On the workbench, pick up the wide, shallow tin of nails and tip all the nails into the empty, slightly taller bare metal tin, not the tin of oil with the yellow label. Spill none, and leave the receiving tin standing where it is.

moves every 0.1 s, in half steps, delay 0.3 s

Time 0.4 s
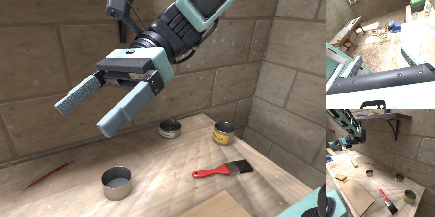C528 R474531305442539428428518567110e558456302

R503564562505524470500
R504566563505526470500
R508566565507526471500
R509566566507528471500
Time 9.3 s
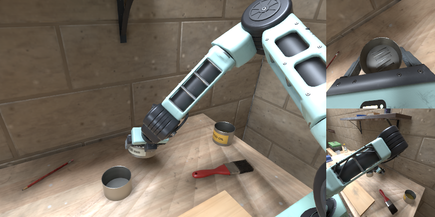C528 R480610388469580551594519527098e560507373

R449470417469508515500
R451472418467508517500
R452478423466510519500
R455484430466510519500
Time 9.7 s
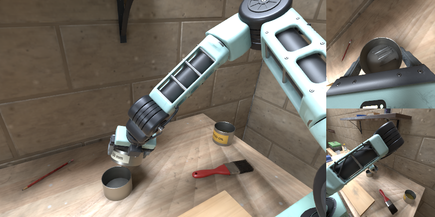C528 R470604371464586536593532516098e557505372

R462492441466510519500e507540522
R467494452468508520500
R477498466474508519500
R485500476477506516500
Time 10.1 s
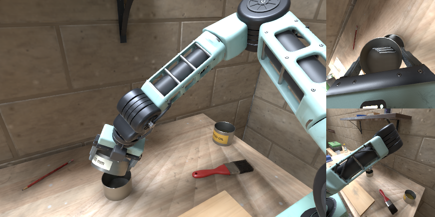C528 R462601358457588521590544503098e556507373

R491502485482506512500
R496500492486504510500
R496500495491502506500
hold
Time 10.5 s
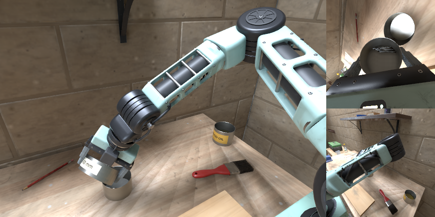C528 R457601351447585507584553489098e559515377

hold
hold
hold
hold
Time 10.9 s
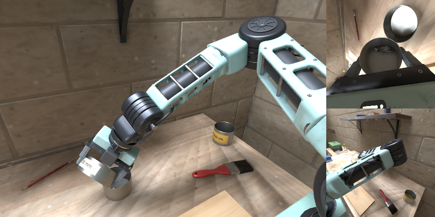C528 R456601350443582502581556484098e561519379

R499500497495502504500
R498502499489504510500
R501504503481506514500
R501504506477506516500
R502506511474508519500
R502506511472510520500
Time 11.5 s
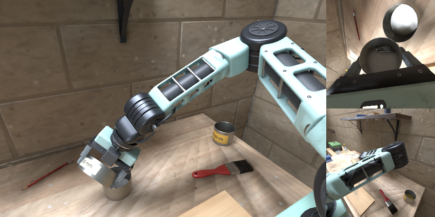C528 R456601350440580499579558479098e563521380

R503504509474510521500
R503502507477508521500
R503502507479506517500
R503502507480506516500
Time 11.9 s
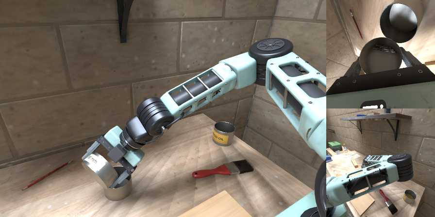C528 R456603353429570488568563462098e575535383

R504500505483506515500
R504500505485506516500
R504500505485506516500
R504500505483506515500
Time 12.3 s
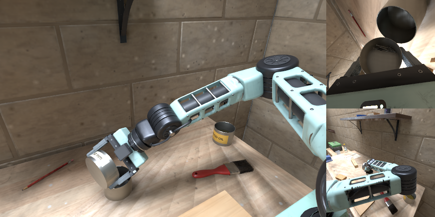C528 R457604354421559483559564451098e582544384

R506498506483506515500
R504496505485506516500
R507496504485506516500
R505496503485506516500
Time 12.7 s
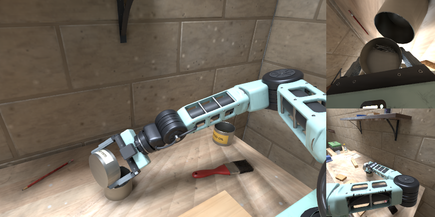C528 R458604356415549480550564441098e588553383

R506496506485506516500
R504496505485504516500
R507496504485506516500
R507494504486506517500
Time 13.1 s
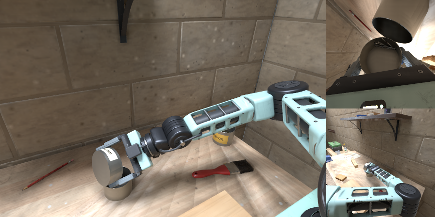C528 R459603357410538479542562434098e593559381

R507494504486506517500
R506494506486506517500
R505496503485506516500
R505494503487504516500
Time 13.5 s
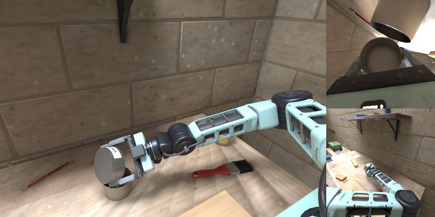C528 R460603358406526479532559426098e597566379

R505494503490504512500
R504496501493504510500
hold
R499496497499500502500
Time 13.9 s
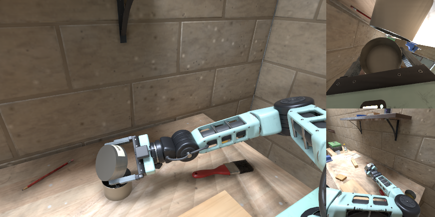C528 R461602360403513481523555419098e600570378

hold
hold
hold
R498500496506498494500
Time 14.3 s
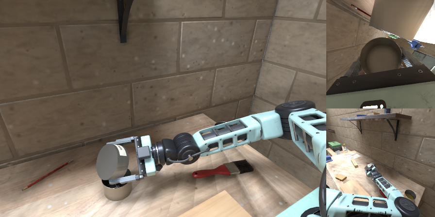C528 R461601360402510482521553418098e601573377

R494500494510496488500
R492498490518494480500
R490496486521492475500
R490494486523490472500
R488492485526490472500
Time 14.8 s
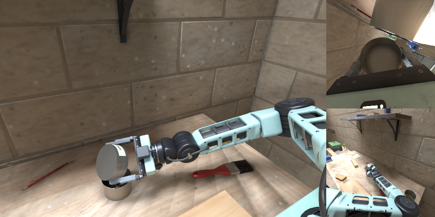C528 R461602360403514481524555420098e600570378

R488494485529490471500e459430519
R489496483529490471500e453422517
R491498485529490471500e448416514
R491498485528490473500e448424509
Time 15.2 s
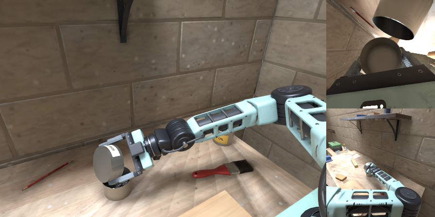C528 R459601357409536479540562433098e593559381

R491498485530490472500
R494496484530490472500
R495494485532490473500
R495492485531490475500
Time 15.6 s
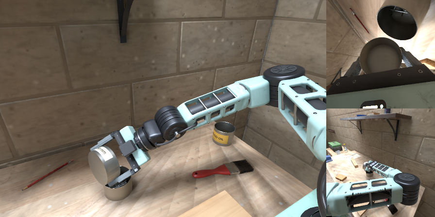C528 R457601355419556482557564448098e583543383

R495490485531488475500
R497488486531490475500
R501486491533490476500
R506488499533490476500
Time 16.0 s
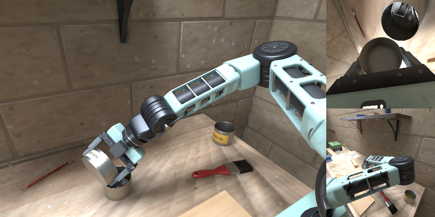C528 R456600352432573491571562466098e571527382

R518490517534490477500
R527492535533490479500
R539498554533490479500
R546504568532490480500
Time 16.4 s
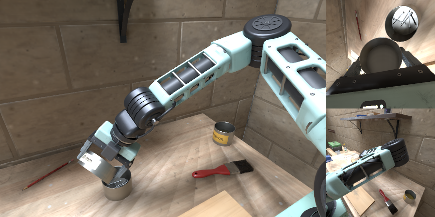C528 R456598352445583503582555485098e561513377

R551510579531490482500
R556516587530492484500
R556522587527494484500
R556526589526494486500
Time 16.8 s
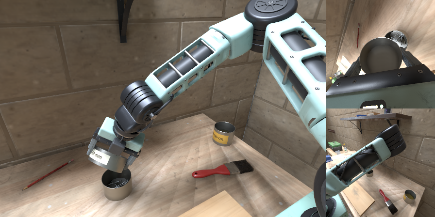C528 R463598361455587517589546500098e561506373

R555528591526492486500e527510506
R557528592525492488500
R557528592525494488500
R556524594527494489500
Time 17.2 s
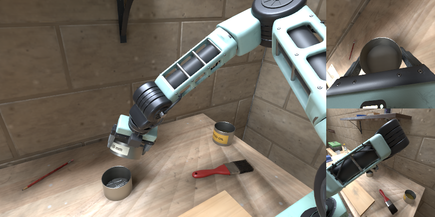C528 R473602378463587531593535513098e565503372

R556524594527494489500
R556522594527494489500
R556522594527494489500
R555520596527492489500
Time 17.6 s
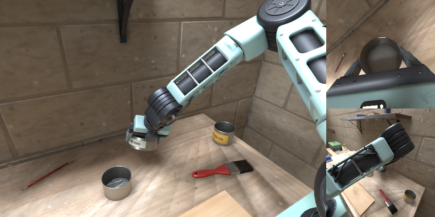C528 R484608397468584544594525523098e570506374

R555520596525492490500
R551520593523494491500
R549520589522496493500
R546522583518496495500
